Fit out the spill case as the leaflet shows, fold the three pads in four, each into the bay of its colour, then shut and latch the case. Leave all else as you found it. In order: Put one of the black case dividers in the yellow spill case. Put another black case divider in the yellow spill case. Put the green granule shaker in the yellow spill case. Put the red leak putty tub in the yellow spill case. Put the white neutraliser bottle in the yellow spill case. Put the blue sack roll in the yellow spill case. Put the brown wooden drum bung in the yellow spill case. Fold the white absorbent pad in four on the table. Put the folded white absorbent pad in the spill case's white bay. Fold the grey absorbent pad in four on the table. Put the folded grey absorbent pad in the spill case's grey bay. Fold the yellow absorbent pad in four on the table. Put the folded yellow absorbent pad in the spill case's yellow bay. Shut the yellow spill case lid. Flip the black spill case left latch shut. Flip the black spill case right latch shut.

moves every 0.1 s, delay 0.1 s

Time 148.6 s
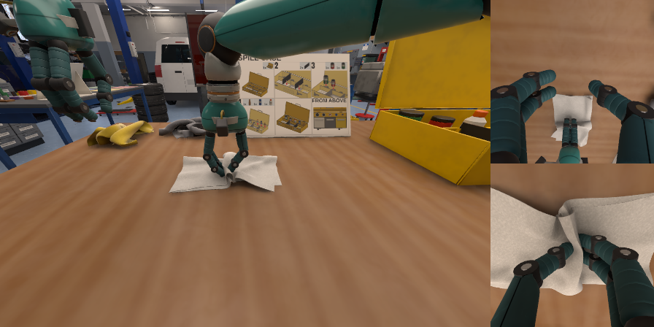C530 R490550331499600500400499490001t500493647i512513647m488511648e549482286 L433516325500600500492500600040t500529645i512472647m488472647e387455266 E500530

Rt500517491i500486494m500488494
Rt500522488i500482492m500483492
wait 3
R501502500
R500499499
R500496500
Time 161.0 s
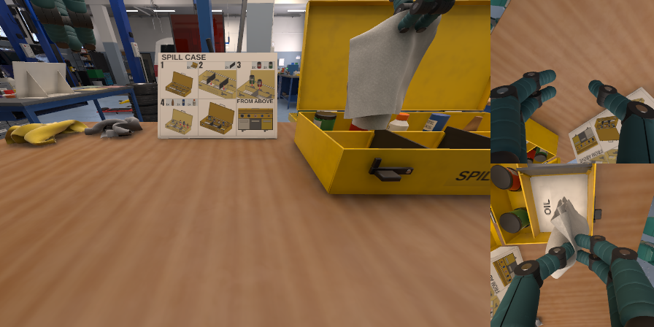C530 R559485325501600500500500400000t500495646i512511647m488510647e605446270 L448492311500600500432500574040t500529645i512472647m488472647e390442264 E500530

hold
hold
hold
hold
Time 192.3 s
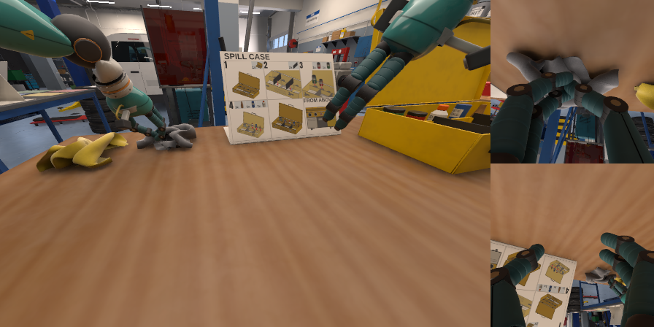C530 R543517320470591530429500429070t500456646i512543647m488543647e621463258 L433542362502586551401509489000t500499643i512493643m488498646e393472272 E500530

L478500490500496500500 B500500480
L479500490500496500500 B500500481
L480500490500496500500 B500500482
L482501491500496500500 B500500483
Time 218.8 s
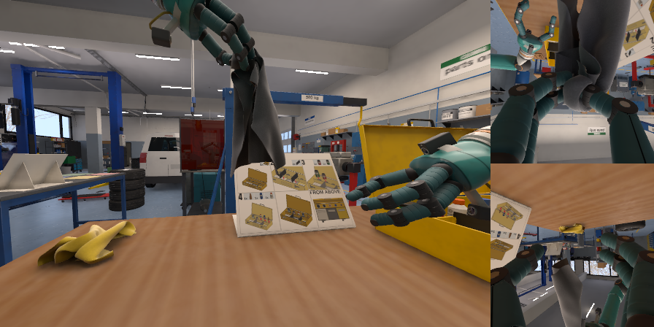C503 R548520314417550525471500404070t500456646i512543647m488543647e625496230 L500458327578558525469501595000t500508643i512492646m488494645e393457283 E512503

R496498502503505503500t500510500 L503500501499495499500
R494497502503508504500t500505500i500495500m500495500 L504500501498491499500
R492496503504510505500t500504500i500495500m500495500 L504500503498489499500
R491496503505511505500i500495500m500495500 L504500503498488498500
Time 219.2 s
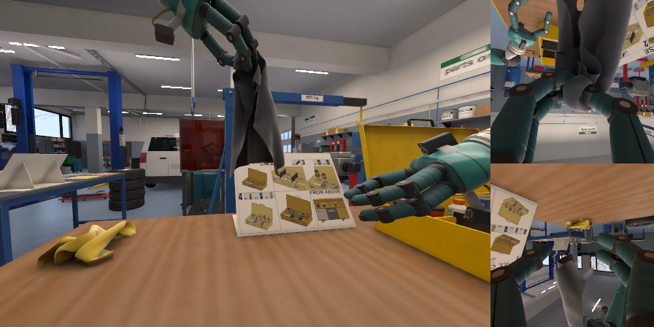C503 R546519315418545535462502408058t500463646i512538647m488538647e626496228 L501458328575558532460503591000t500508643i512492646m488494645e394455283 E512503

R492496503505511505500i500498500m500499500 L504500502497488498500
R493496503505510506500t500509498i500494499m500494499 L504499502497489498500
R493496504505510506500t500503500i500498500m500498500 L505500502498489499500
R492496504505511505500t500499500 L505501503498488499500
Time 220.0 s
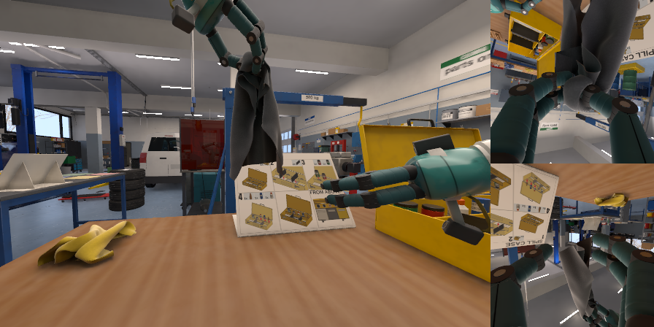C503 R539514319427527563436506424050t500467645i512533647m488533647e629491224 L505458330564557551433511573000t500508643i512492646m488494645e398449283 E512503

R491498499502502503500 L502501501499495500500
R497497503503506502500 L502500501499495499500
R498497504503509503500 L503500502498492499500
R497496506504512504500 L504499502498489499500e510489501
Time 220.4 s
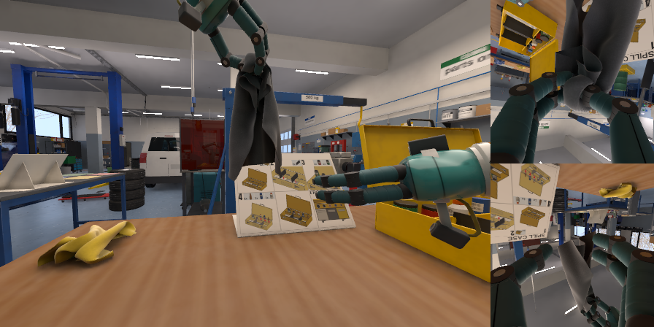C503 R537513319431520569430505428050t500466645i512533647m488533647e627475229 L505459331561558555427514567000t500508643i512492646m488494645e399448284 E512503

R493497505504512505500 L504499502497488498500
R492497504504511505500 L504499502497488498500
R491496503505511505500 L504499503498488499500
R490496503505511505500 L505500503498489499500
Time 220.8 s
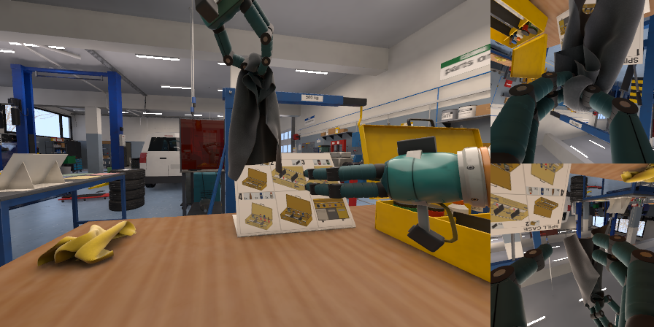C503 R534511322442511581419504442050t500466645i512533647m488533647e622468236 L507458332552559562417518552000t500508643i512493645m488494645e404444285 E512503

R492496503504510505500 L505500502498490499500
R494496502504508505500 L504500502498491499500
R495497502503506504500 L503499502498493499500
R496498501502504502500 L502500501499495499500
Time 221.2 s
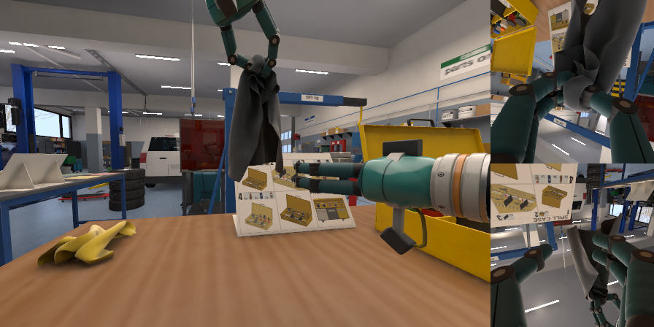C503 R531509323454502589411501454050t500466645i512533647m488533647e618471243 L509458334543560567410521539000t500508643i512493645m488494645e410442287 E512503

R497498500501502501500
hold
L500500500
hold
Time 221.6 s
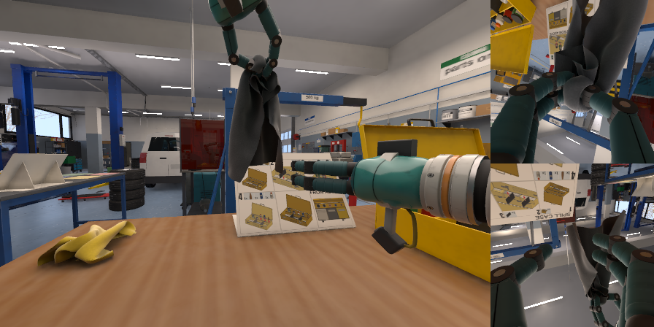C503 R530508323456500590410500456050t500466645i512533647m488533647e617472245 L509458334541560568409522536000t500508643i512493645m488494645e412441287 E512503

hold
hold
hold
hold
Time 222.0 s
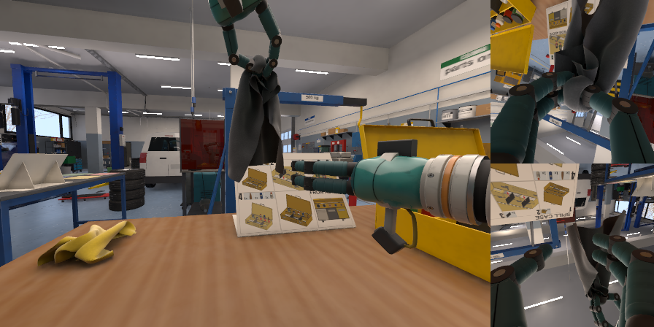C503 R530508323456500590410500456050t500466645i512533647m488533647e617472245 L509458334541560568409522536000t500508643i512493645m488494645e412441287 E512503

hold
hold
hold
hold
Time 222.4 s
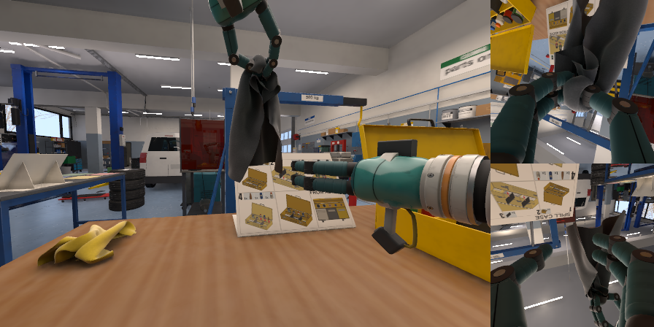C503 R530508323456500590410500456050t500466645i512533647m488533647e617472245 L509458334541560568409522536000t500508643i512493645m488494645e412441287 E512503

R496498504
R491495508
R486493513
R484492516
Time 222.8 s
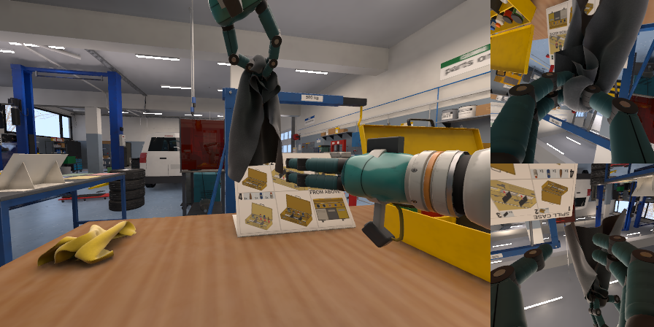C503 R528507325456500590410500456050t500466645i512533647m488533647e615472247 L509458334541560568409522536000t500508643i512493645m488494645e412441287 E512503

R483494517
R486496518
R489499518
R490500517
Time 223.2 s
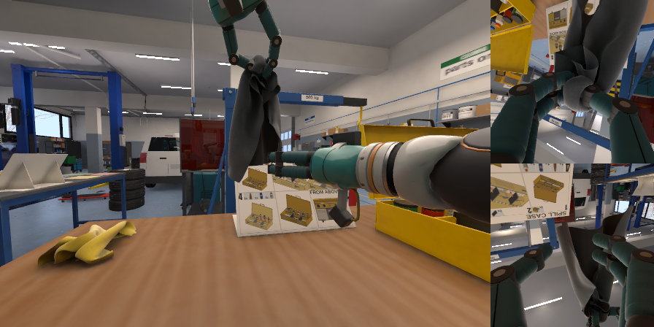C503 R521505333456500590410500456050t500466645i512533647m488533647e609471254 L509458334541560568409522536000t500508643i512493645m488494645e412441287 E512503

R492500515
R493500514
R494500511
R495499508
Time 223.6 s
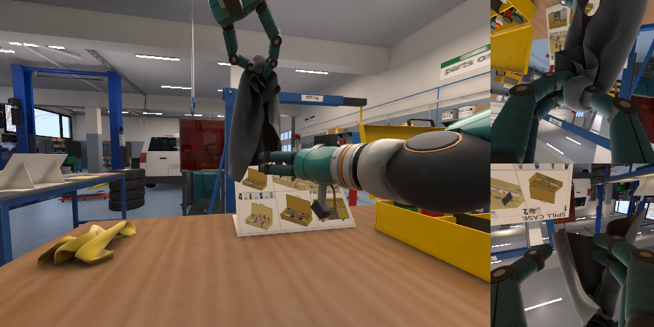C503 R517505340456500590410500456050t500466645i512533647m488533647e604472258 L509458334541560568409522536000t500508643i512493645m488494645e412441287 E512503

R497499504
R499500501
hold
hold
hold
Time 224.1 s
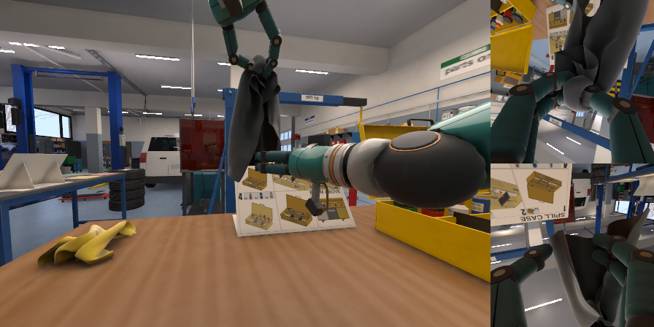C503 R516504342456500590410500456050t500466645i512533647m488533647e602472259 L509458334541560568409522536000t500508643i512493645m488494645e412441287 E512503

hold
hold
Rt500505500i500495500m500495500
hold
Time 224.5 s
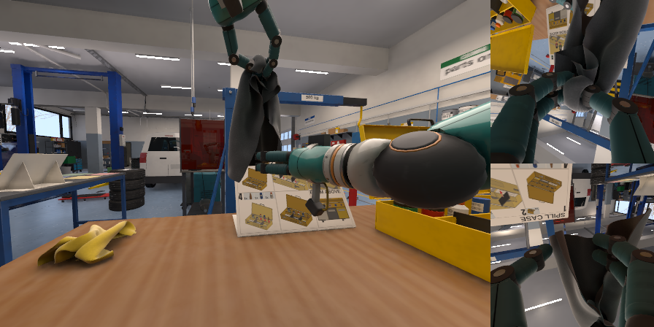C503 R516504342456500590410500456049t500466645i512533647m488533647e602472259 L509458334541560568409522536000t500508643i512493645m488494645e412441287 E512503

Rt500505500i500495500m500495500
Rt500505500i500495500m500495500
Rt500505500i500495500m500495500
Rt500505500i500495500m500495500
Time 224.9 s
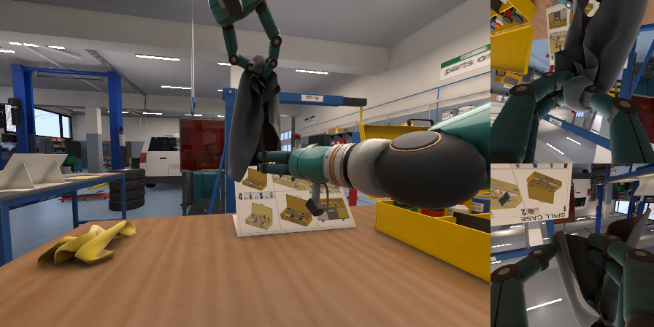C503 R516504342456500590410500456036t500473645i512526647m488527647e602472259 L509458334541560568409522536000t500508643i512493645m488494645e412441287 E512503

Rt500505500i500495500m500495500
Rt500505500i500495500m500495500
Rt500505500i500495500m500495500
Rt500504500i500495500m500495500
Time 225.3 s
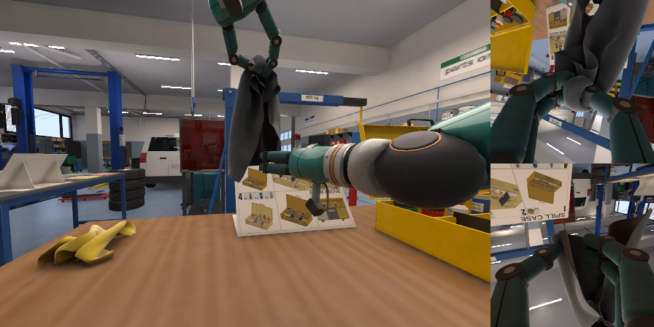C503 R516504342456500590410500456026t500478645i512521647m488522647e602472259 L509458334541560568409522536000t500508643i512493645m488494645e412441287 E512503

Rt500504500i500495500m500495500
Rt500504500i500495500m500495500
Rt500504500i500495500m500495500
Rt500504500i500495500m500495500
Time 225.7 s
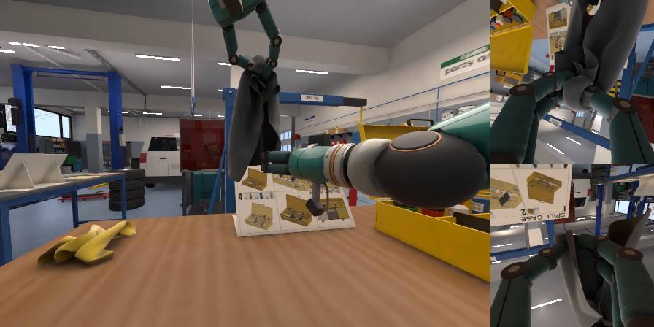C503 R516504342456500590410500456014t500484645i512515647m488515647e602472259 L509458334541560568409522536000t500508643i512493645m488494645e412441287 E512503

Rt500504500i500495500m500495500
Rt500504500i500495500m500495500
Rt500504500i500495500m500495500
Rt500504500i500494500m500494500
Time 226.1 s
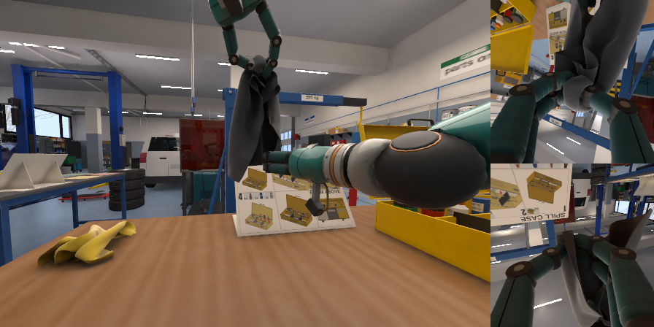C503 R516504342456500590410500456003t500489645i512509647m488509647e602472259 L509458334541560568409522536000t500508643i512493645m488494645e412441287 E512503

Rt500504500i500494500m500494500
Rt500505500i500494500m500494500
Rt500506499i500494499m500493499
Rt500508497i500493497m500492497
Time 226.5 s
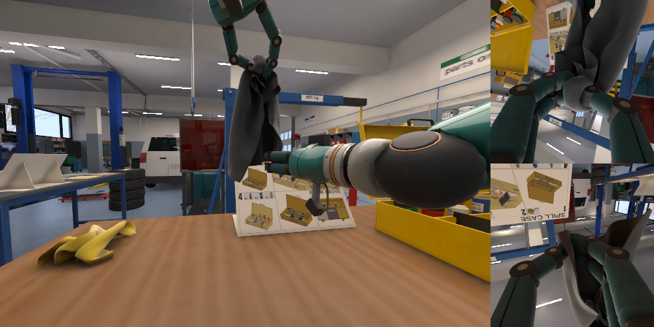C503 R516504342456500590410500456000t500490647i512506648m488507649e602472259 L509458334541560568409522536000t500508643i512493645m488494645e412441287 E512503

Rt500514493i500488494m500487494
Rt500519490i500484492m500483491
Rm500483492
hold
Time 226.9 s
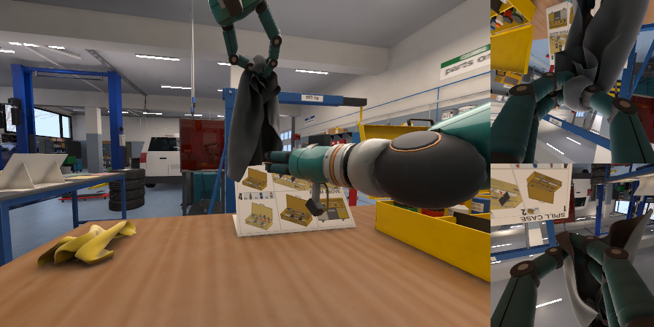C503 R516504342456500590410500456000t500491647i512504647m488507649e602472259 L509458334541560568409522536000t500508643i512493645m488494645e412441287 E512503

hold
hold
R502497500500496499500 L497501501500502500500
R503493499501491498500 L494503501501504500500
R505488498502487498500 L491504501501505501500
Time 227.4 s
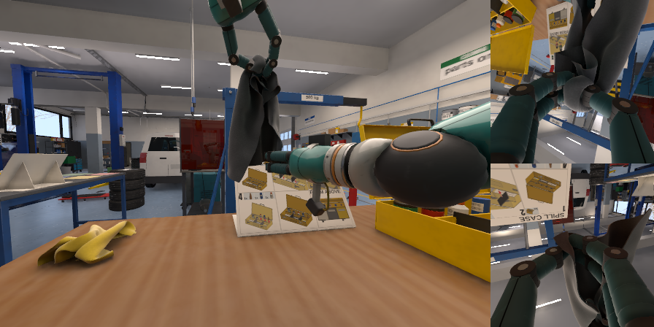C503 R516504341455500590410500455000t500491647i512503647m488507649e603471258 L509458334542560568409522536000t500508643i512493645m488494645e411442287 E512503

R506486497502484497500 L489503502502506501500
R507484496502482496500 L489504502502507501500
R507485496501482496500 L489505502502507501500
R504490496501487496500e515529486 L491504502501506501500
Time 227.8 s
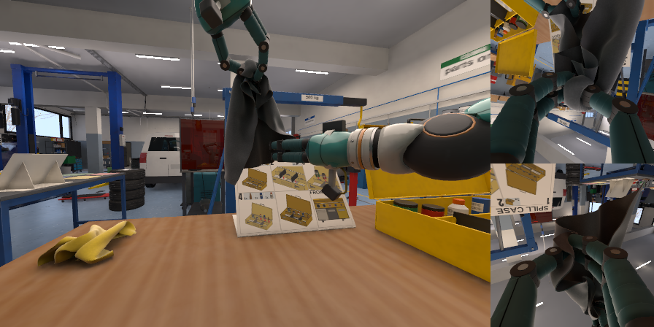C503 R518498340435500576424506435000t500491647i512503647m488507649e611472251 L504460335548559565413519546000t500508643i512493645m488494645e405445285 E512503

R503494498501492496500e509529491 L495502501501504501500
R501494499500495495500e504530494 L497502501501502501500
R495494499500495495500e498543497 L496502501501502500500
R494492497501494496500e491558498 L496501500501503500500
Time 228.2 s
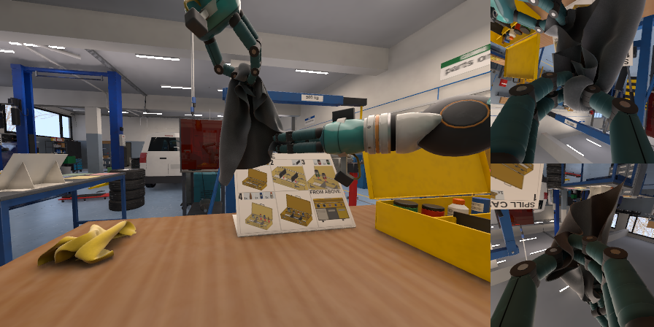C503 R520495339425505566435511425000t500491647i512503647m488507649e616484247 L501461335551558563416517552000t500508643i512493645m488494645e401447284 E512503

R509495501500496496500e488560496 L495503501500503501500
R515489500500492494500e489535499 L493503502501505501500
R510485497500488490500e492505506 L490505502501507501500
R504480495501489487500 L488503502502507501500
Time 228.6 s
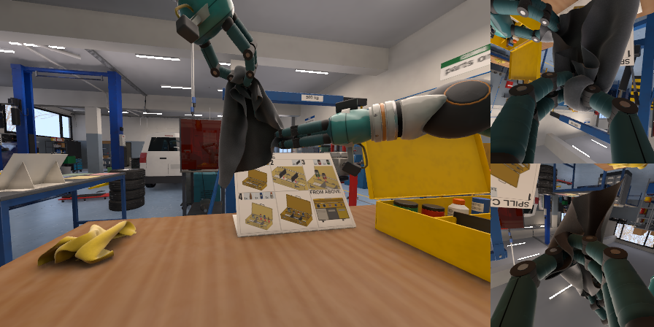C503 R522492338420512558443515419000t500491647i512503647m488507649e611505246 L499462336554558561419516557000t500508643i512493645m488494645e397448283 E512503

R503480495500491485500 L488504502502507501500
R505482495500492483500 L490506502502507501500
R505482495500494483500 L491506502502507501500
R504482496500497483500i500488494 L493507501502508501500
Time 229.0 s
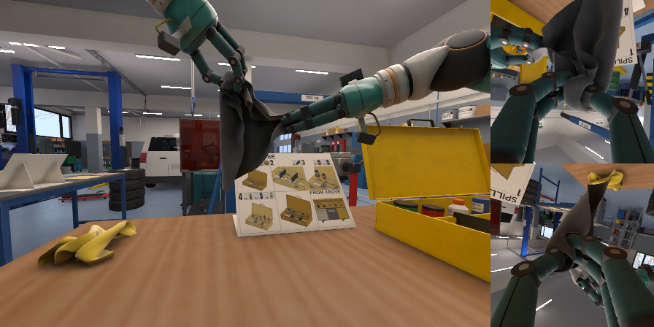C503 R524484336416530546461527412000t500493646i512502647m488503648e611495250 L494465336559557557425513565000t500508643i512493646m488494645e391451280 E512503

R504481495500500482500 L494507501502508501500
R504481494501502482500m500487493 L496509500502507500500
R505482494501503482500 L498510500503507499500
R505483495501505483500 L500511500503507500500
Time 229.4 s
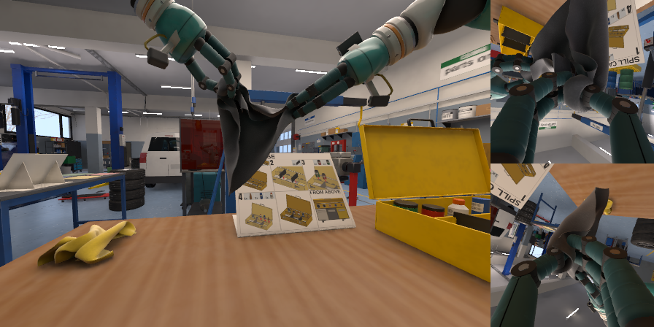C503 R526476333427551545471536412000t500493646i512502646m488503647e610479253 L492468336565556551433510574000t500508643i512492646m488494645e387454278 E512503

R505483495502507484500e496464499 L501511500502507500500
R505484495503508484500 L501511500502508500500
R505484495503509485500 L501512500503508500500
R504486496503511486500 L501512500503507499500
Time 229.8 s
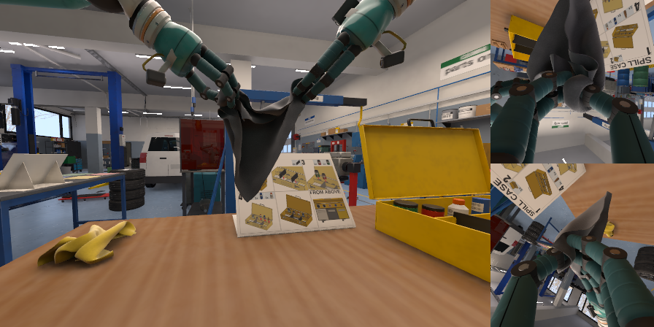C503 R529470332443564552473545415000t500493646i512502646m488503647e608464253 L492472336570554546441507580000t500508643i512492646m488494645e385458277 E512503

R504486496504512487500 L501511501502507499500
R504486496505513488500 L501512501502507500500e498505500
R504487496505513489500 L502513500503507500500
R503488496505512491500 L501511500502507500500
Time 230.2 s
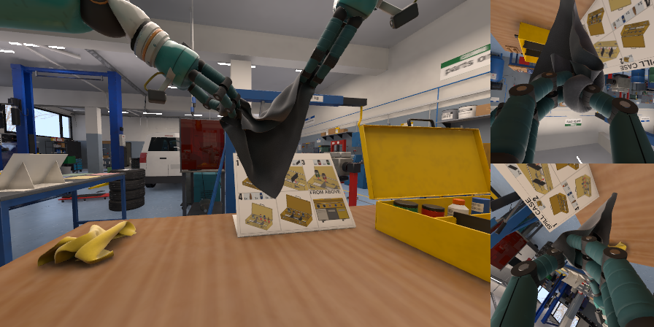C503 R531464330467570563469555423000t500493646i512501646m488503647e605453252 L493477336575552540451504587000t500508643i512492646m488494645e384461277 E512503

R501489496504511492500t500516492 L500508501502506500500
R500492497503509494500 L500507501502504499500
R500494498503506496500 L500506499501503500500
R501496499501503497500 L501503499
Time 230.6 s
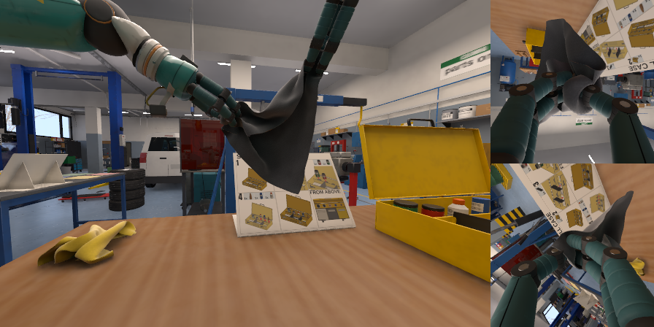C503 R533458328490568573464566434000t500493645i512501646m488503647e600446253 L493482337579550535459501591000t500508643i512492646m488494645e383465278 E512503

hold
hold
hold
hold
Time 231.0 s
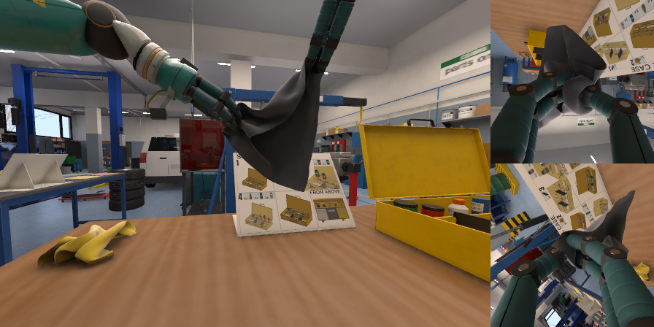C503 R533457328494568573464567435000t500493645i512501646m488503647e599445253 L494483336579551534461501592000t500508643i512492646m488494645e384465278 E512503

hold
L500499500
hold
L500499500
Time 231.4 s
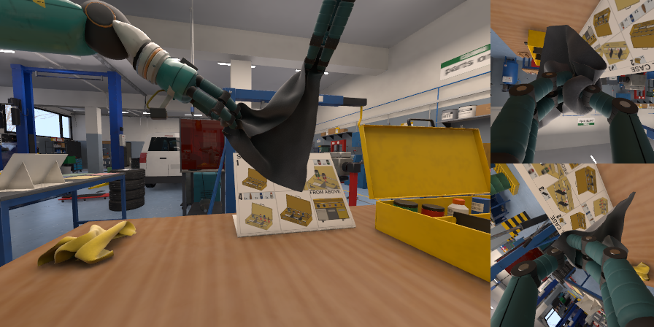C503 R533457328494568573464567435000t500493645i512501646m488503647e599445253 L494483336579551534461501592000t500508643i512492646m488494645e384465278 E512503

hold
hold
hold
hold
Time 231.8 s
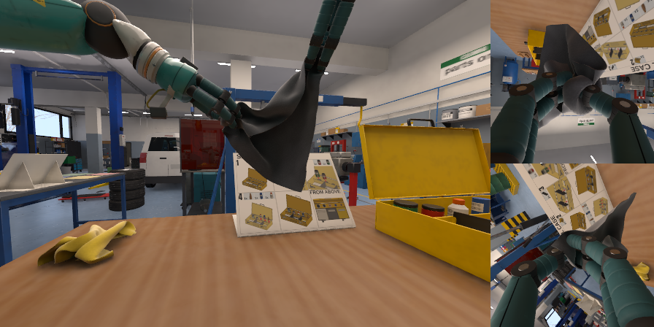C503 R533457328494568573464567435000t500493645i512501646m488503647e599445253 L494482336579551534461501592000t500508643i512492646m488494645e384465278 E512503

hold
hold
L499500499
Lt500498498i500502498m500500499
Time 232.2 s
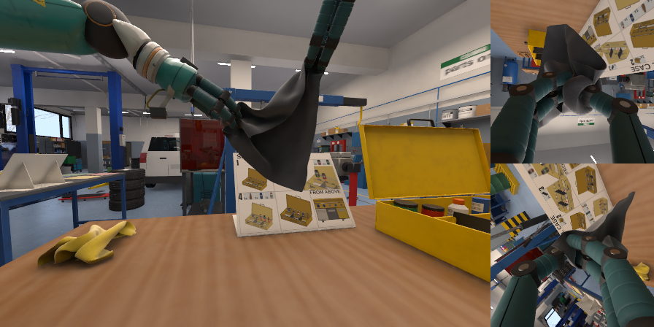C503 R533457328494568573464567435000t500493645i512501646m488503647e599445253 L494482336579551534461501592000t500508643i512492646m488494645e384465278 E512503

L498500499500500501500t500514502i500486501m500484502
L497500499t500527503i500475501m500474502
L497500499500500501500t500526503i500474501m500474502
L497500499i500483500
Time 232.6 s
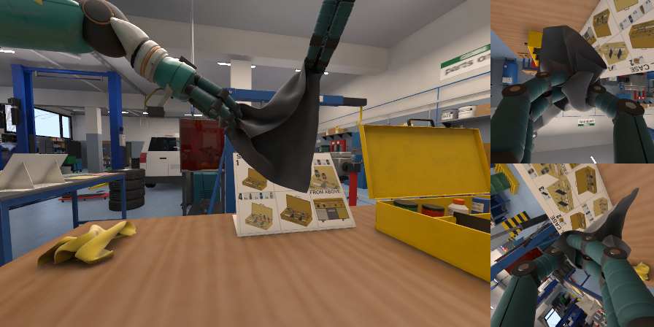C503 R533457328494568573464567435000t500493645i512501646m488503647e599445253 L493482336579551534461500592022t500520645i512481647m488481646e383465277 E512503

L498500499499500501500t500507500
L497501499
L497500499
L494500498
